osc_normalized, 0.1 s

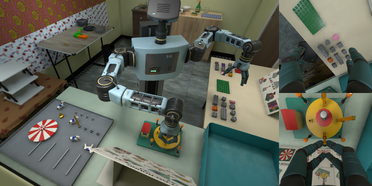R 499 -55 924, -1 2 -100, 44 90 2, 4, tips 19 -12 131, 19 8 131, -19 7 131, -19 -6 131. L 169 506 977, 0 -1 -100, 92 39 0, 112, tips 19 66 131, 19 -66 131, -19 -66 131, -19 66 131. Base. Camera 838 -254 1575, -72 12 -69, 16 99 1

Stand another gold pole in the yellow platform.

[0.000, 0.000, 0.000, 0.000, 0.000, 0.000, 0.77, 0.000, -0.016, 0.002, 0.000, 0.029, 0.001, 0.000, 0.023, 0.002, 0.000, -0.023, 0.002, 0.000, 0.000, 0.000, 0.000, 0.000, 0.000, -1.00, 0.000, 0.000, 0.000, 0.000, 0.000, 0.000, 0.000, 0.000, 0.000, 0.000, 0.000, 0.000, 0.000, 0.000, 0.000]
